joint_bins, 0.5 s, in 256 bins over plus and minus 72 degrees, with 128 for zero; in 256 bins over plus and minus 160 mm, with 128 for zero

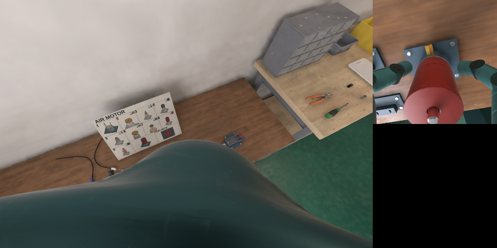R joints -94 -2 83 -13 -42 -161, 75 346 68, 0 0 -100, -16 -99 0, 72, tips 0 -44 152, 38 22 152, -38 22 152. Torso joints 843. Base. Camera 91 9 957, 44 6 -90, 14 -99 0

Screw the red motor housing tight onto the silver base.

128 128 128 129 128 126 111 128 132 128 124 127 128 132 127 128 128 128 128 128
